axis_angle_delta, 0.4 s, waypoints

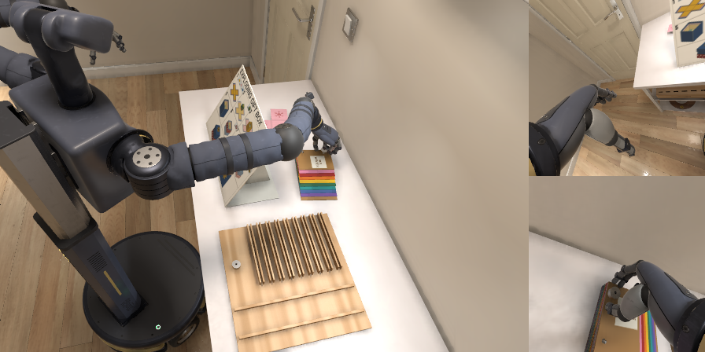R 694 -340 56, 0 0 -100, 57 -82 0, 39, tips 15 20 124, 24 74 125, 6 74 125, -10 41 60, -22 40 54. L 317 374 282, 0 0 -100, -100 0 0, 96, tips 15 12 123, 21 -106 124, 4 -106 125, -13 -107 122, -28 -104 102. Base. Camera -168 -729 1002, 50 38 -78, 66 -75 6

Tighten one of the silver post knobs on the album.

right position: 0.0 0.0 0.0; rotation: 0.00 0.00 1.00 8.1; gripper: 4.0; thumb: 0.0 -0.1 0.0; index: 0.0 0.0 0.0; middle: 0.0 0.0 0.0; ring: 0.0 -0.1 0.3; little: 0.1 -0.1 0.3
left position: 0.0 0.0 0.0
base: 0.0 0.0 0.0
